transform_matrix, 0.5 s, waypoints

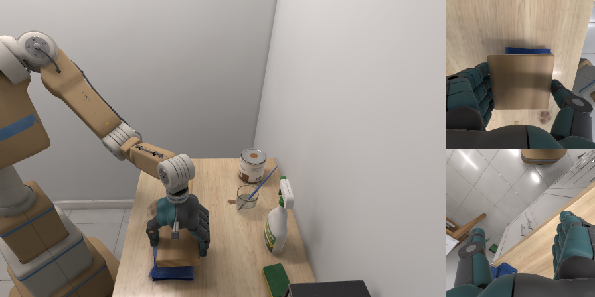R 660 -242 1108, 0 0 -100, 0 100 0, 156, tips 0 -96 181, 43 93 184, 14 93 184, -14 93 184, -43 93 184. L 606 273 1011, 6 -7 -100, -70 -71 1, 119, tips 0 75 181, 43 -70 184, 14 -70 184, -14 -70 184, -43 -70 184. Camera 982 -21 1757, -48 61 -63, 75 65 6
right matrix: -1.000 -0.001 -0.001 0.660 -0.001 1.000 -0.003 -0.242 0.001 -0.003 -1.000 1.108; gripper: 0.156; thumb: 0.000 -0.096 0.181; index: 0.043 0.093 0.184; middle: 0.014 0.093 0.184; ring: -0.014 0.093 0.184; little: -0.043 0.093 0.184
left matrix: 0.711 -0.701 0.058 0.606 -0.697 -0.713 -0.072 0.273 0.092 0.011 -0.996 1.011; gripper: 0.119; thumb: 0.000 0.075 0.181; index: 0.043 -0.070 0.184; middle: 0.014 -0.070 0.184; ring: -0.014 -0.070 0.184; little: -0.043 -0.070 0.184

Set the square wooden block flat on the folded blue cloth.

right matrix: -1.000 0.000 -0.002 0.659 0.000 1.000 -0.003 -0.242 0.002 -0.003 -1.000 1.108
left matrix: 0.704 -0.707 0.065 0.609 -0.703 -0.707 -0.072 0.269 0.097 0.005 -0.995 1.001; gripper: 0.104; thumb: 0.000 0.052 0.183; index: 0.043 -0.059 0.185; middle: 0.014 -0.059 0.185; ring: -0.014 -0.059 0.185; little: -0.043 -0.059 0.185
